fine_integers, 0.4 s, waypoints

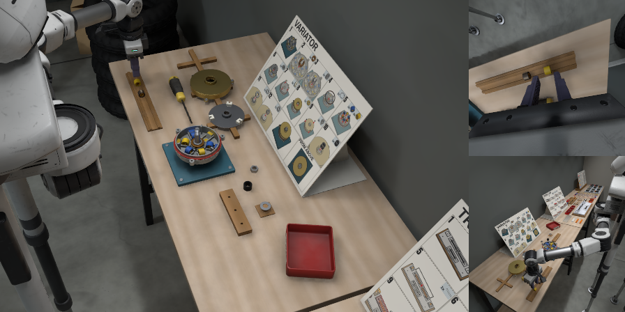R 491 572 910, 0 0 -100, 9 100 0, 29. Base. Camera 248 -831 1982, 26 64 -72, 93 -36 3
49099,57151,90978,-1460,-31360,52,2872,0,0,0

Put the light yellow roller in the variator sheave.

49239,57305,87008,-1518,-31340,-34,2872,-1,1,1
